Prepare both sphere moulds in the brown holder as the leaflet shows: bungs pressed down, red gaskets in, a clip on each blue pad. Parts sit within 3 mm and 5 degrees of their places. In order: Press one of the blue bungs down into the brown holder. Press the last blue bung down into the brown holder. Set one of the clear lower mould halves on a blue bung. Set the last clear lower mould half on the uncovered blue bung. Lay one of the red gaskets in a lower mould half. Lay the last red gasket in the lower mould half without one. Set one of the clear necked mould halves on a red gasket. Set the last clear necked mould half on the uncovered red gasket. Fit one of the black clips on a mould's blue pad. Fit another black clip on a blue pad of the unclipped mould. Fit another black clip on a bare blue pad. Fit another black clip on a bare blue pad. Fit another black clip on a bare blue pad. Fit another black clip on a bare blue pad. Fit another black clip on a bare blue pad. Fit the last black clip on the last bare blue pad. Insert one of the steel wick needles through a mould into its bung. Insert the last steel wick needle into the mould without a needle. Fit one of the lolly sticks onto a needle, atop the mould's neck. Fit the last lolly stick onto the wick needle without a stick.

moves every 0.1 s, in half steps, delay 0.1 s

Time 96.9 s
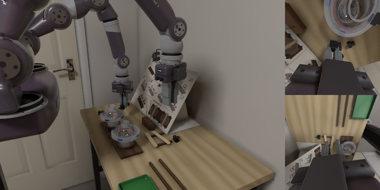C521 R523566404501600500421501438020e473465382 L476604484501600500405501531011e454481475

L490506496500510500500
hold
hold
hold
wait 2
L496498491
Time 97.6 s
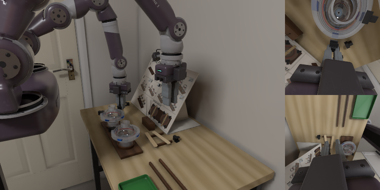C521 R523566404501600500421501438020e473465382 L475605483500600500407501535011e454482475

L493498483
L492500480
L492500482
L491502484
L492502486
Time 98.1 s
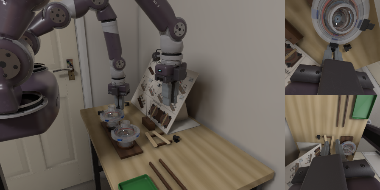C521 R523566404501600500421501438020e473465382 L473606479500600500406501535011e455481472

hold
hold
L495500493
hold
hold
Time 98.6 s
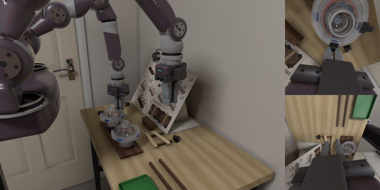C521 R523566404501600500421501438020e473465382 L473606479501600500406501535011e455481472

L497500497
L498498501
hold
L498498501500502500517
hold
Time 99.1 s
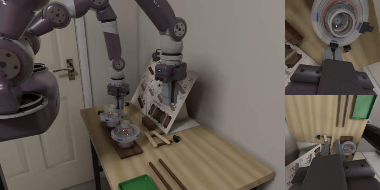C521 R523566404501600500421501438020e473465382 L473606479501600500407501536013e455481472

hold
hold
hold
hold
L501474502
L500450511500498500500
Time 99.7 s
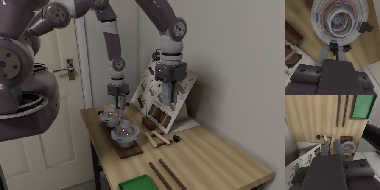C521 R523566404501600500421501438020e473465382 L473606479500600500407500536028e454480472

L490450528500490500500
L483472542499484503500
L484524535499480503500
L490568517500478500500
L495572504502484499500
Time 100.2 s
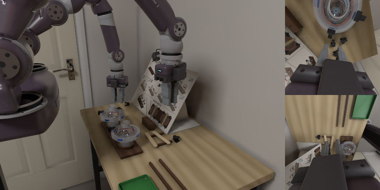C521 R523566404501600500421501438020e473465382 L471602486500600499403500524028e452480478

L497550499
L497524497
hold
L497500499500500500500
hold
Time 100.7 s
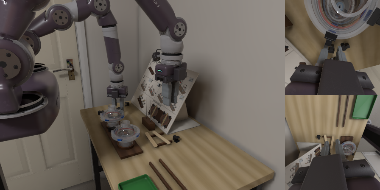C521 R523566404501600500421501438020e473464382 L471611487500600500402500519028e455486479

hold
hold
hold
hold
L498496496
hold
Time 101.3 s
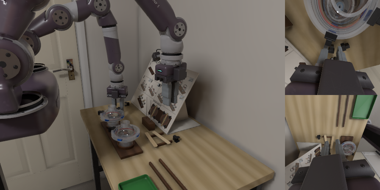C521 R523566404501600500421501438020e473465382 L471612487500600500402500519028e455487479

hold
hold
L498510501
L498522501
L498530501
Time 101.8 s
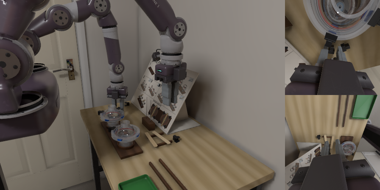C521 R523566404501600500421501438020e473465382 L471614487500600500402500519028e456489480

L498532501
L497528499
L497522499
L497510499
hold
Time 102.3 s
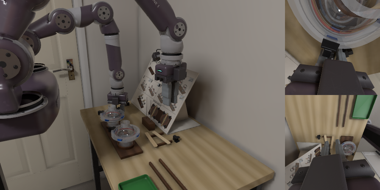C521 R523566404501600500421501438020e473465382 L471621487500600500402500519028e458495481

hold
hold
L500498500500500500472
hold
hold
L497498499
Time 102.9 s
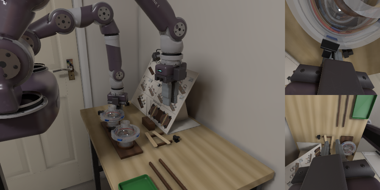C521 R523566404501600500421501438020e473465382 L471621487500600500402500519011e458495481

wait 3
L499478498
L499456498500498500500
L497436499500482500500
L499422498500462500500
L503410492500446500500
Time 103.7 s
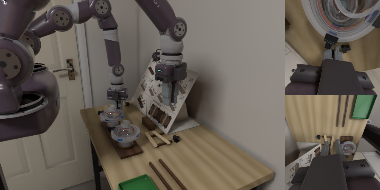C521 R523566404501600500421500438020e473465382 L471612487500600500401500514011e455487479

L508410482500438500500
L520428459498434501500
L532452437499434503500
L541476418499434503500
L548492406498438501500
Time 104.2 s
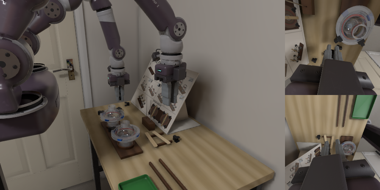C521 R523566404501600500421501438020e473465382 L476592477500600501411500454011e450471466

L550502401497436499500
L545510405499436498500
L536532424499436498500
L523554451497440499500
L512558476497460499500
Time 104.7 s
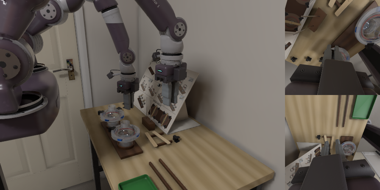C521 R523566404501600500421501438020e473465382 L487595456499600501446501416011e456475453

L503548492499480498500
L499526498499492498500
L497508499
hold
hold
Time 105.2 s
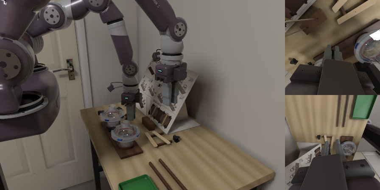C521 R523566404501600500421501438020e473465382 L489605453500600500464500407011e461484451

L489498505
L481498506
L479500507
L483500507
L483502507
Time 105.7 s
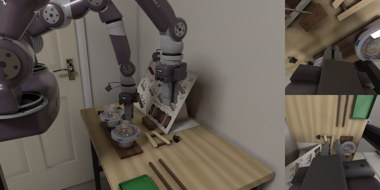C521 R523566404501600500421501438020e473465382 L486605454500600500464500407011e460483452

L484502504
hold
hold
hold
L496498500
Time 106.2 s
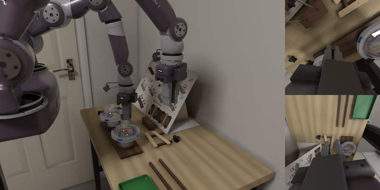C521 R523566404501600500421501438020e473465382 L484606454501600500464500407011e460483453

L499498498
hold
L500498500500500500517
hold
hold
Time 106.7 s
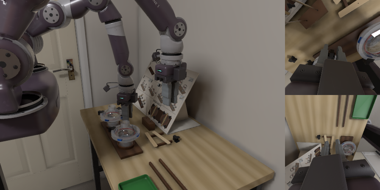C521 R523566404501600500421501438020e473465382 L484606454500600500464500407028e460483453

hold
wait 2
L501472497
L504448500500496500500
L503446518500476500500
L496460543501456502500
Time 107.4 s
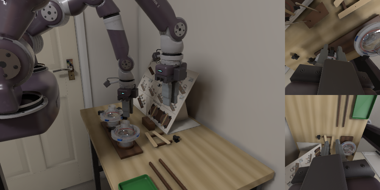C521 R523566404501600500421501438020e473465382 L485598455500600500471500404028e457477453

L494488574501444502500
L492512599500440500500
L484526606500440500500
L475530606502440499500
L457530600502440499500
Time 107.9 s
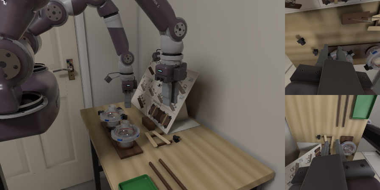C521 R523566404501600500421501438020e473465382 L483600477500600499519499402028e455478466

L445530592502442499500
L440532584503444501500
L442530574503450501500
L455530553502462499500
L472530531502476499500
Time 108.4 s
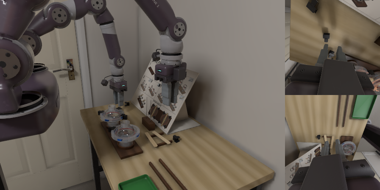C521 R523566404501600500421501438020e473465382 L469609501500600499567500425028e449486488

L486518512
hold
L497498499
L497498499500500500500
hold
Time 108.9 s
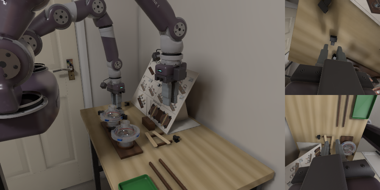C521 R523566404501600500421501438020e473465382 L467611503500600500570500428028e449488490

hold
L499510498
L499520498
L499528498
L499530498
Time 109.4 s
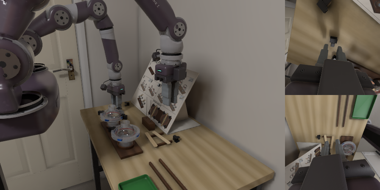C521 R523566404501600500421501438020e473465382 L467616503500600500570500428028e450492491

L499526498
L497520499
L497510499
hold
L499498498
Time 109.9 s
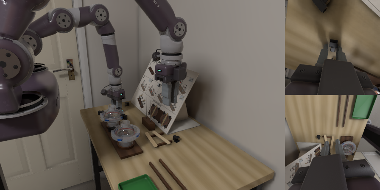C521 R523566404501600500421501438020e473465382 L467620503500600500570500428028e451496492

L499498498500500500472
hold
hold
hold
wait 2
L499480498
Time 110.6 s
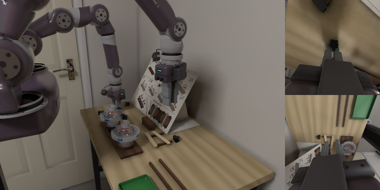C521 R523566404501600500421501438020e473465382 L467620503500600500570500428011e451496491

L499458498
L497438493500496500500
L493424483500490500500
L482422462500486500500
L471430436501486502500
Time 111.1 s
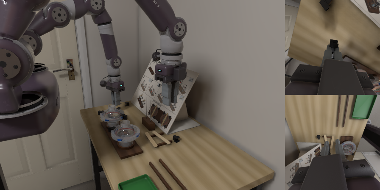C521 R523566404501600500421500438020e473465382 L465604499501600500574500433011e447481486

L463446418499486503500
L462462405498486501500
L465470400498486501500
L470470398498486501500
L479470394498486501500
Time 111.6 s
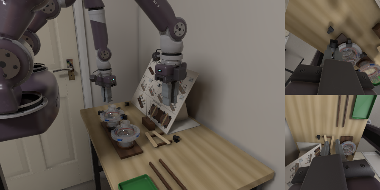C521 R523566404501600500421500438020e474465382 L457593475500600501582500443011e444467469

L488472392498486501500
L499472394498486501500
L506476396498486501500
L511494398498484501500
L512520408500484500500
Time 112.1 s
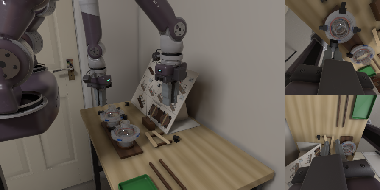C521 R523566404501600500421500438020e474465382 L457587450500600501589500454011e442462451

L508556440500484500500
L501582476497486499500
L496578495499492498500
L497556499499496498500
L496528500
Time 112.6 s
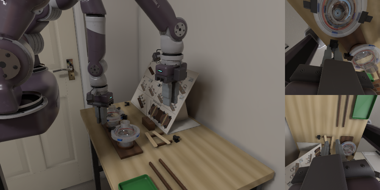C521 R523566404501600500421501438020e474465382 L458604439499600500593501464011e454477439

hold
hold
hold
hold
L500500500
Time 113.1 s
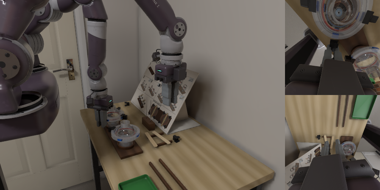C521 R523566404501600500421501438020e473465382 L458605439500600500593500464011e455478440

L500500504
L501498513
L503498518
L506500519
L504500516
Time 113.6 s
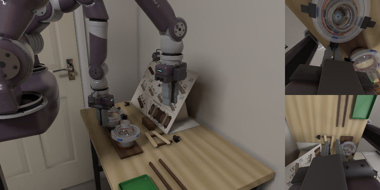C521 R523566404501600500421501438020e474465382 L459606442500600500593500464011e455478442

L503502512502500499500
L502502510
hold
hold
hold
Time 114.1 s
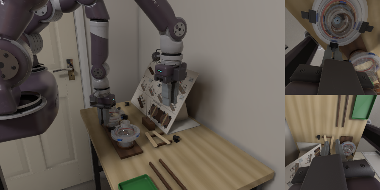C521 R523566403501600500421501438020e474465382 L460606444499600500593501464011e455479444

L500502500
L499500498
L497500499
L497500499499500498517
hold
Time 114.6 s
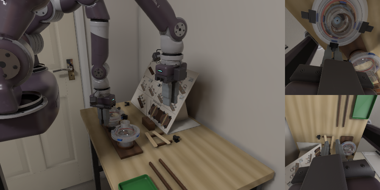C521 R523566404501600500421501438020e474465382 L460606444499600500594501465011e455479444

hold
hold
hold
hold
L497472497
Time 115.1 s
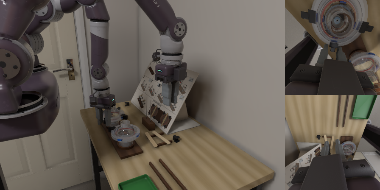C521 R523566404501600500421501438020e474465382 L460606444500600500594500465028e456479444

L496446495500502500500
L494434507500514500500
L493436525500526500500
L492448558501536502500
L491468586501538502500
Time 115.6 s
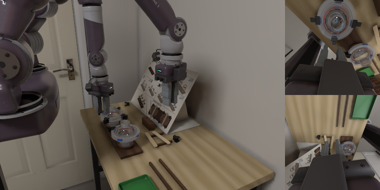C521 R523566404501600500421501438020e474465382 L459592447500600500588500453028e447467446

L490486602500536500500
L491494603500536500500
L489500604501536502500
L489504604503536501500
L490524595502538499500
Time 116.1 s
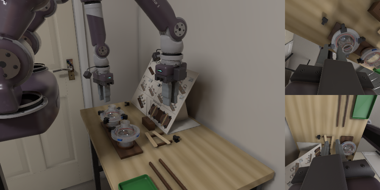C521 R523566404501600500421501438020e473465382 L457590476500600499565500424028e441465470

L492550579502542499500
L492576549502540499500
L495586519502534499500
Re503500501 L498572505502522499500e525570518
L497548499502510499500
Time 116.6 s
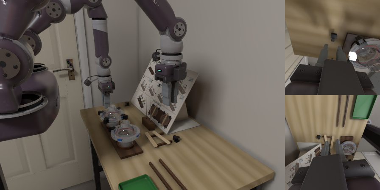C521 R523566404501600500421501438020e474464382 L456608487499600500538500407028e448482482

L497522499
Le495510498
Le494504496
L500500500
Le494504496
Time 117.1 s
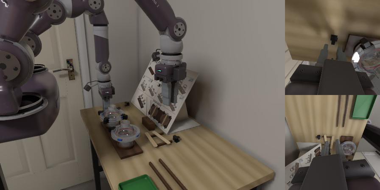C521 R523566404501600500421501438020e474464382 L455611487500600500537500407028e448485483

Le494502496
hold
hold
L499510498500502500500
L498522496
L499528498500502500500
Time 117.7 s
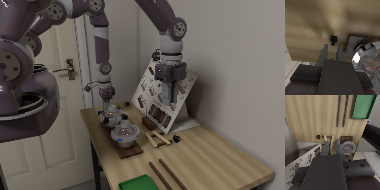C521 R523566404501600500421501438020e474464382 L456614487500600500536500407028e449487483

L497528499
L497526499
L497520499
L497512499
hold
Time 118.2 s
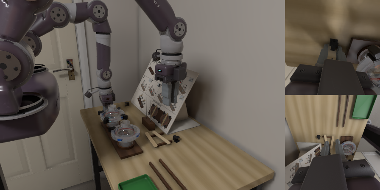C521 R523566404501600500421501438020e473464382 L455620487500600500536500407028e451493485

hold
L499498498500500500472
hold
hold
hold
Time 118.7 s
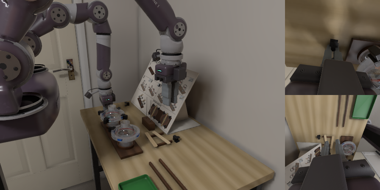C521 R523566404501600500421501438020e474464382 L456620487500600500536500407011e452493485

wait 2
L497478499
L499456498
L499436498500494500500
L499422498500488500500
Re503500501 L497406499500482500500e453420470
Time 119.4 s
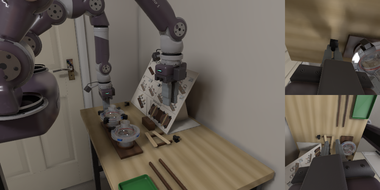C521 R523566404501600500421500438020e474464382 L456610487500600500538500408011e449486483

L500400494500480500500
L504404472499478503500
L509420449499476503500
L518452423500476500500
L523480404498478501500
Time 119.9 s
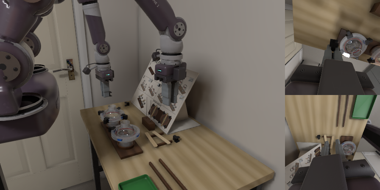C521 R523566404501600500421501438020e474464382 L458586477500600501558501418011e437463467

L524496397498480501500
L525502394497480499500
L522504393497480499500
L521504394497480499500
L520502392497480499500
